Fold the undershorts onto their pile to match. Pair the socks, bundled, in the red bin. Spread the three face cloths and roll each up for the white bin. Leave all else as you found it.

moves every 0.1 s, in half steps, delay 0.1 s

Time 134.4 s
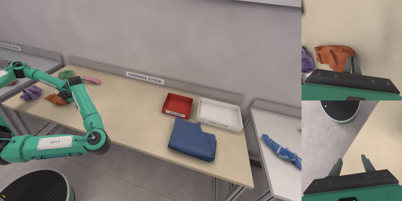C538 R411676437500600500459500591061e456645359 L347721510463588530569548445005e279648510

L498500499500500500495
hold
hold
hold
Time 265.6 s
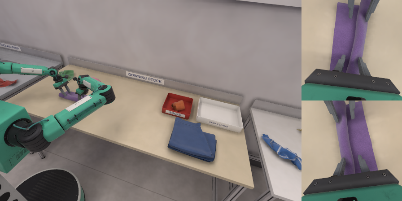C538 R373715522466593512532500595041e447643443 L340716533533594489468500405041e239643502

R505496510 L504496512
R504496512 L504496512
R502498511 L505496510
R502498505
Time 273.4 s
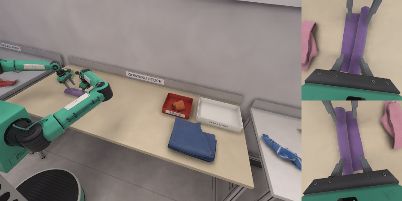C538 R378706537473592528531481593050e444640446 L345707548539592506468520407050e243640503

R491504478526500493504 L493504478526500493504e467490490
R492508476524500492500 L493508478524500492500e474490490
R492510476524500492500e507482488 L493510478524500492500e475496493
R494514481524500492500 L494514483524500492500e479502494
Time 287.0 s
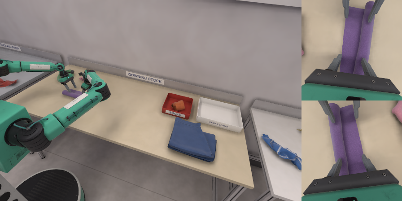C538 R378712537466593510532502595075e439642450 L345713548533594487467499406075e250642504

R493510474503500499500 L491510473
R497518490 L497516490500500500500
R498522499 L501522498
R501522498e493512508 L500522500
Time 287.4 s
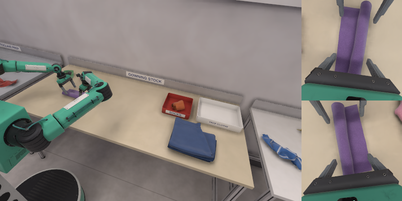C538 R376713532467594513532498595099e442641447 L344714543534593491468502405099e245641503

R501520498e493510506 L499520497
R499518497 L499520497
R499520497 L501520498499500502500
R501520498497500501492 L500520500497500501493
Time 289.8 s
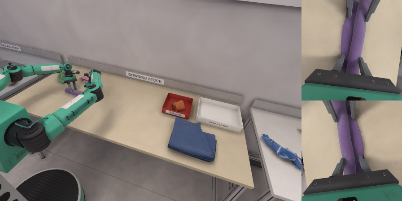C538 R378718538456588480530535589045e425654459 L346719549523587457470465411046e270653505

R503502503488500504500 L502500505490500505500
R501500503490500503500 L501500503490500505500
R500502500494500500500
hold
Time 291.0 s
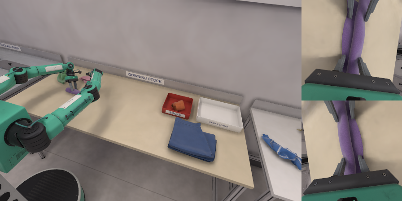C538 R379718540454586476529540587041e419656462 L347719552521586453470460413041e277656504

R502490505515500495497 L502490505515500495500
R502490505517500495500 L502490505515500495503
R504490508517500494500 L504492508515500495500
R505494510517500494510 L503494510517500494500e487486501
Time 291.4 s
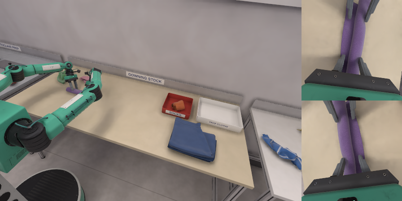C538 R380717542457589485530529591043e424653460 L347717553524589463469471410044e272652505

R504496512517500495500 L505494510517500494500
R505494510517502495503 L502492511517498494500
R505492510517500494500 L505494510517498494500
R505492510517500494500 L505494510517500494503
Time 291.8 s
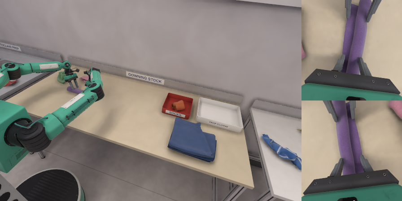C538 R381716545461592496532517593053e427650458 L348716556528592474468483407044e267649505

R505494510514500497500 L504494512512500496500
R504498512510500497500e493496502 L504496512510500497500
R504500512508500496500 L505498510508500496500
R502498511508500496500 L504498512508500496500
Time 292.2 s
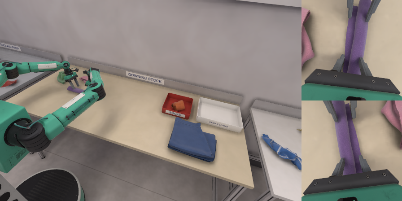C538 R382715548464593506532506595046e429648456 L349716559531593483468494406047e264647505

R502496511507500498500 L504498512507500498500
R505498510507500498500 L505498510507500498500
R507500511504500500503 L504500512
R506502513 L504502512503500499500
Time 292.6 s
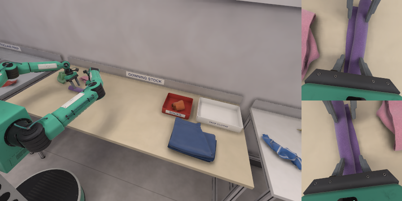C538 R383715551466594510532501595046e429647457 L350716562533594488468499405047e265648505

R503502514 L506502513
R504502512 L504502512
R502500505 L502500505
hold
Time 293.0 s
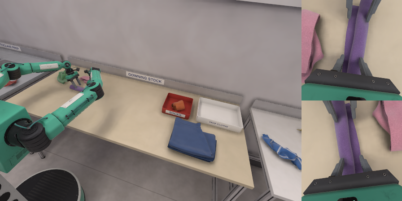C538 R384716554466593511532500595049e426649458 L351716565534593488468500405047e268649505

hold
R501486498501500498503 L499486497500500500504
R500474500501500498505 L500474500500500500507
R500472500 L500472500
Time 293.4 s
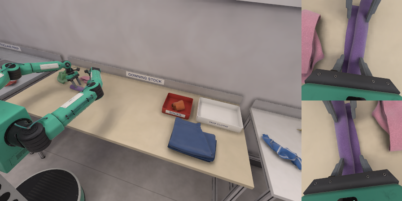C538 R384715554466594511532500595052e426649458 L351716566534593488467500405051e268649505

R499476497502500501509 L499476497502500501510
R498480493507500498500 L498480493507500498500
R497484486512500496509 L496484488512500496509
R494488476512500496500 L492488476513500494500
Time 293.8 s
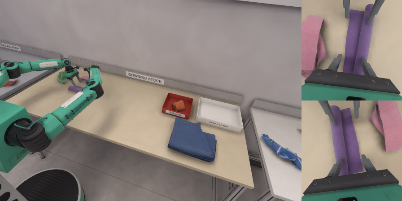C538 R384710555467594513532498595063e427646457 L352711566534594490467502405064e267646505

R491490471512500496500 L489490472512500496500e456480497
R492494480 L492494480510500497500e477482498
R497496490504500500500 Le494494498
L501498498
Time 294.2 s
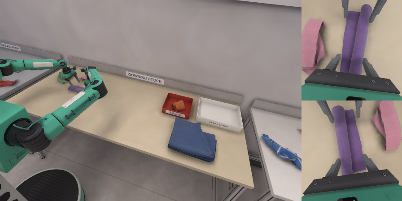C538 R382709550470593521532489594072e434641453 L350709561537593499468511406073e258641505

hold
hold
R496506488500500500492 L495506485500500500492
R493516478500500500484 L492516476498500499484
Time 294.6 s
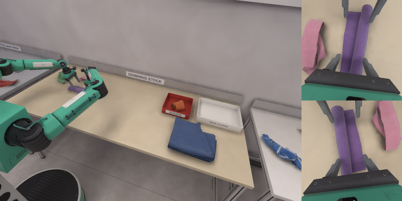C538 R383709550470593521532489594072e434641453 L350709562537593499468512406073e257641504

R491520473 L491522473
R492520476 L492520476
R495520483 L495520483
R499520491 L498520493
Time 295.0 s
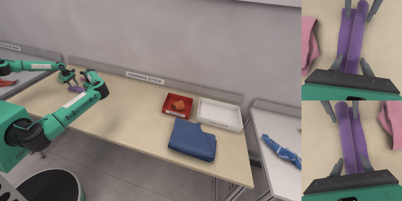C538 R381713546470593521532489594056e437642451 L348714557537593498468511406057e254642504

R499520497498500499500 L499522497
R500520500 L500520500
R499522497 L500520500
R500520496502500501493 L501518498502500501493
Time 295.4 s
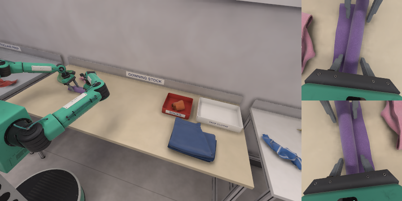C538 R381718545470593521532489594056e437644452 L348719556537593498468511406057e253644505

R501512498 L501510498
R501502498503500499490 L501502498503500499487
R500498500505500498500 L499498497505500498500
R498496499505500498492 L499498497505500498492
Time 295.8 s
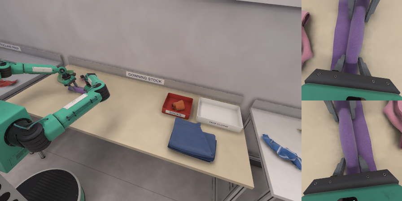C538 R381721545470593522532488594042e437646452 L348721556537593499468512406042e254646505

R500498500504500500500 L500498500504500500500
R500498500504500500493 L500500500504500500493
R501498498505500498500 L501498498505500498500
R499498497505500498493 L498498499505498498493
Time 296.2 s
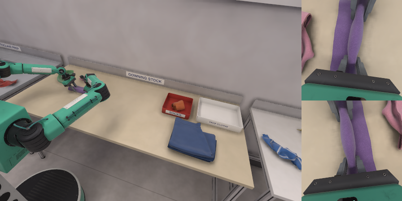C538 R381721545471592525532485594027e438645451 L348722557538592502468515407028e253645505

R501498498504500500500 L498498499504498500500
R503500499504500500492e497496501 L500498500504500500492
R501500498505500498500e497496501 L501500498505500498500
Re497500501
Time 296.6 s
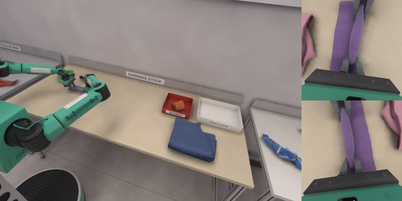C538 R381721545472592528531481593016e438644450 L348721557539592505468519407016e251644504

R501498498503500499500 L498498499503500499500
L500498500
hold
hold
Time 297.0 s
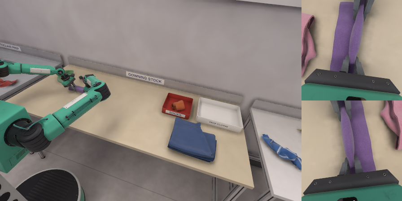C538 R381721545473591530531479593016e439643450 L348722557540591507469521407016e251644504

R500496496488502504500 L498496495487500506500
R497494490476502508500 L495494490475500510500
R497494486469500510500 L497494486471500510508
R495494483469498510500 L495494485471500510500
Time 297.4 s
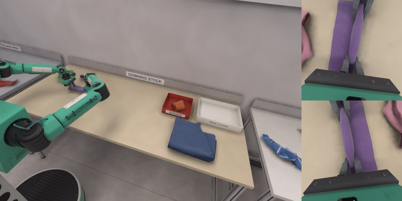C538 R381720545469593519533491594016e437645451 L348721556536593496468508406015e253645505

R495492483469498510500 L494492483471502510500
R492494480471500510500 L492494480471502510500
R492496480473500509500 L493494478471500510500
R493496478473500509496 L493496478473500509500
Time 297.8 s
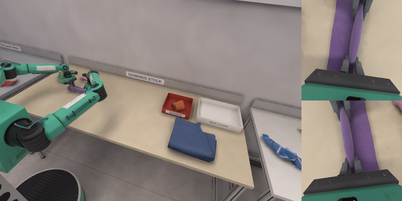C538 R380719541462592498532515593015e432649455 L347720552529592475468485406016e261649505

R494496476474500507509 L492496476475500510500
R493496474476500508500 L491496473475500510500
R494496476481498506500 L491496478480502508500
R497498486 L496498488
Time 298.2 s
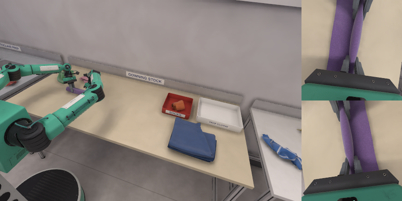C538 R378719537456588481530534589015e427652458 L345720548523588458470466411016e267652505

R498498495497500501500
hold
hold
hold
R494498481488500504496 L494498481488500504505
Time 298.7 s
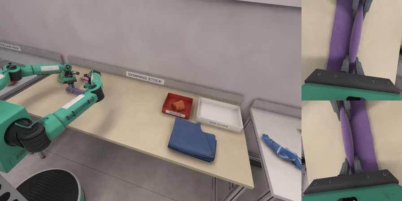C538 R378719536455587479530537588015e426654458 L345720547522587456469464412016e268652505

R487496465476500508494 L489498466476500508492
R487496461471500509500 L487498461471500510496
R488496464471500509500 L488496464471500510500
R488498464471498509500 L488496464472500511500
